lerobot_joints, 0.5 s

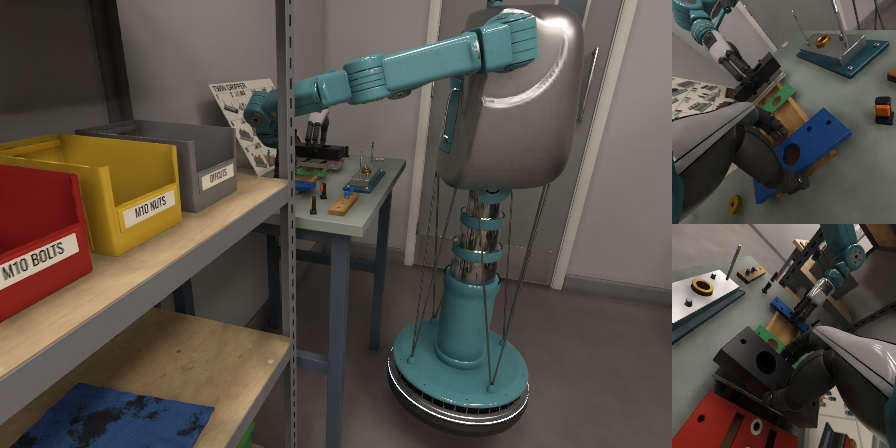R joints 63 37 -62 85 85 -63 -37, 523 -134 926, 1 -1 -100, 28 96 0, 51, tips 15 14 124, 24 79 125, 7 79 126. L joints 80 14 -94 35 127 -69 -90, 571 116 884, 0 1 -100, 16 99 1, 69, tips 15 -5 124, 21 -89 126, 4 -89 125. Torso joints 342. Base. Camera 286 1223 1210, 11 -92 -37, -99 -13 3
{"right_j1.pos": 63.1, "right_j2.pos": 36.7, "right_j3.pos": -62.3, "right_j4.pos": 85.1, "right_j5.pos": 84.8, "right_j6.pos": -63.2, "right_j7.pos": -37.4, "right_grip.pos": 53, "right_thumb_x.pos": 15.0, "right_thumb_y.pos": 13.5, "right_thumb_z.pos": 124.5, "right_index_x.pos": 24.2, "right_index_y.pos": 79.1, "right_index_z.pos": 125.3, "right_middle_x.pos": 6.7, "right_middle_y.pos": 79.3, "right_middle_z.pos": 125.6, "left_j1.pos": 80.5, "left_j2.pos": 14.1, "left_j3.pos": -94.2, "left_j4.pos": 34.8, "left_j5.pos": 126.5, "left_j6.pos": -69.4, "left_j7.pos": -90.2, "left_grip.pos": 72, "left_thumb_x.pos": 14.9, "left_thumb_y.pos": -4.9, "left_thumb_z.pos": 124.4, "left_index_x.pos": 21.2, "left_index_y.pos": -88.9, "left_index_z.pos": 125.5, "left_middle_x.pos": 3.9, "left_middle_y.pos": -89.3, "left_middle_z.pos": 125.0, "t1.pos": 342.4, "forward.pos": 0.0, "left.pos": 0.0, "turn_left.pos": 0.0}

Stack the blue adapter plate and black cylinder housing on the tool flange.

{"right_j1.pos": 63.3, "right_j2.pos": 36.8, "right_j3.pos": -62.2, "right_j4.pos": 85.4, "right_j5.pos": 84.8, "right_j6.pos": -63.4, "right_j7.pos": -37.1, "right_grip.pos": 37, "right_thumb_x.pos": 15.7, "right_thumb_y.pos": 34.3, "right_thumb_z.pos": 121.3, "right_index_x.pos": 23.2, "right_index_y.pos": 68.9, "right_index_z.pos": 124.1, "right_middle_x.pos": 6.4, "right_middle_y.pos": 68.8, "right_middle_z.pos": 123.3, "left_j1.pos": 79.1, "left_j2.pos": 13.3, "left_j3.pos": -93.7, "left_j4.pos": 33.0, "left_j5.pos": 126.2, "left_j6.pos": -69.1, "left_j7.pos": -91.6, "left_grip.pos": 73, "left_thumb_x.pos": 15.0, "left_thumb_y.pos": -4.5, "left_thumb_z.pos": 124.4, "left_index_x.pos": 21.2, "left_index_y.pos": -89.1, "left_index_z.pos": 125.5, "left_middle_x.pos": 3.9, "left_middle_y.pos": -89.5, "left_middle_z.pos": 125.0, "t1.pos": 342.6, "forward.pos": 0.0, "left.pos": -0.1, "turn_left.pos": 0.0}
